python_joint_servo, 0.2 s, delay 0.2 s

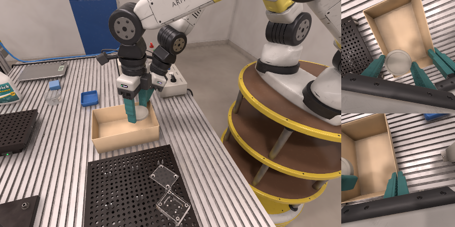R joints -14 40 -12 107 -18 7 21, 705 -103 64, 46 3 -89, 2 -100 -3, 3. L joints -9 52 9 66 -17 63 -12, 732 8 125, 3 -3 -100, -56 -83 1, 69. Camera 757 460 502, -21 -72 -66, -96 28 1
right.servo_j([-0.244, 0.702, -0.201, 1.869, -0.314, 0.118, 0.372])
right.gripper.move(0.003)
left.servo_j([-0.154, 0.908, 0.159, 1.160, -0.295, 1.092, -0.203])
left.gripper.move(0.069)

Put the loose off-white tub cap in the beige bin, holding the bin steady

right.servo_j([-0.245, 0.703, -0.203, 1.870, -0.314, 0.115, 0.372])
right.gripper.move(0.004)
left.servo_j([-0.186, 1.121, 0.148, 0.955, -0.307, 1.077, -0.212])
left.gripper.move(0.065)
